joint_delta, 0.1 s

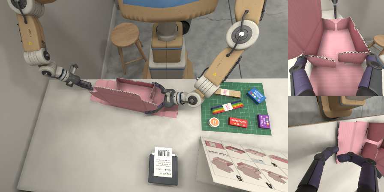R joints 78 64 -117 73 -40 32 24, 356 -432 824, 6 48 -88, 13 87 48, 0, tips 0 0 146, 0 11 108. L joints 62 1 -113 40 -7 46 145, 413 -77 844, -14 -88 -45, -99 15 0, 126, tips 0 80 141, 0 -78 142. Torso joints 553. Base. Camera 659 20 1573, -33 -16 -93, -8 99 -15

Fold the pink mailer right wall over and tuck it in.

R473494505476528523494500t500501499i500500500 L492494499487502504498500t500474508i500539508 B500500500
